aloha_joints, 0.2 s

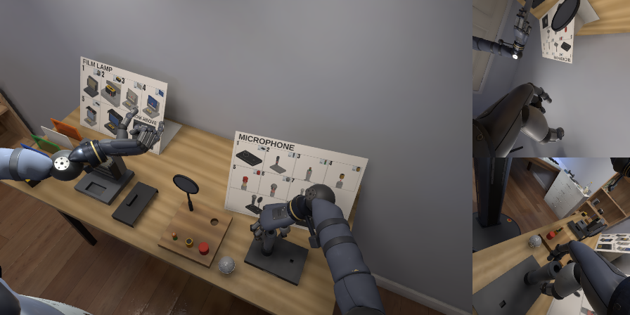R joints 56 39 -69 72 103 -78 -90, 515 -189 942, 1 0 -100, -40 92 0, 45, tips 15 17 125, 24 77 125, 7 77 125, -10 40 66, -21 39 60. L joints 63 72 -87 127 -50 -27 4, 558 199 1221, 95 0 31, -12 92 36, 39, tips 16 -10 124, 15 -84 125, 6 -43 74, -10 -40 66, -22 -40 59. Torso joints 842. Camera 136 -241 1776, 57 25 -78, 41 -91 1
[1.100, 1.258, -1.519, 2.221, -0.881, -0.479, 0.067, 0.40, 0.016, -0.010, 0.124, 0.015, -0.084, 0.125, 0.006, -0.043, 0.074, -0.010, -0.040, 0.066, -0.022, -0.040, 0.059, 0.972, 0.678, -1.203, 1.258, 1.799, -1.356, -1.579, 0.47, 0.015, 0.017, 0.125, 0.024, 0.077, 0.125, 0.007, 0.077, 0.125, -0.010, 0.040, 0.066, -0.021, 0.039, 0.060, 0.842]

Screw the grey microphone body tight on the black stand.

[1.100, 1.259, -1.519, 2.222, -0.883, -0.479, 0.068, 0.40, 0.016, -0.010, 0.124, 0.015, -0.084, 0.125, 0.006, -0.043, 0.074, -0.010, -0.040, 0.066, -0.022, -0.040, 0.060, 1.055, 0.534, -1.265, 1.077, 1.759, -1.637, -1.983, 0.47, 0.016, 0.016, 0.125, 0.024, 0.077, 0.125, 0.007, 0.077, 0.125, -0.010, 0.039, 0.066, -0.021, 0.039, 0.060, 0.842]
